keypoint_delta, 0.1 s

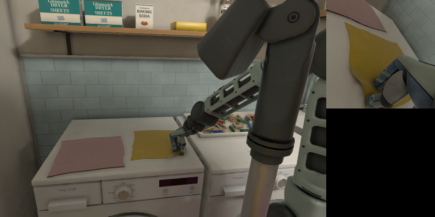R 69 431 758, -2 100 1, -78 -2 63, 20, tips 13 8 105, 17 42 105, 4 41 105, -11 39 102, -23 40 92. Camera 1294, 1 31 95, 100 -3 0

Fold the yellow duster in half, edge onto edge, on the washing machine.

R500505499481499514513500488t501526494i499491496m500496498r500499500l500500500
